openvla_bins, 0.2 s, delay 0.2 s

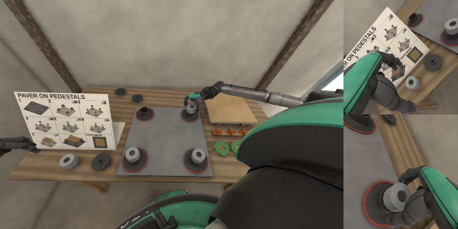R 126 -43 725, -2 67 74, -68 -56 48, 76, tips 15 1 125, 24 92 126, 6 92 125, -10 40 66, -21 39 60. L -448 145 327, -3 66 75, -29 71 -64, 84, tips 15 2 124, 23 -96 126, 6 -96 125, -10 -40 66, -21 -39 59. Base. Head -28 45. Camera 585, 3 -67 -74

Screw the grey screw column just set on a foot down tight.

128 128 129 130 95 91 202 128 128 128 128 128 128 128 128 128 128 128 128 128 128 128 128 128 128 128 128 128 223 128 128 128 128 128 128 128 128 128 128 128 128 128 128 128 128 128 128 128 128
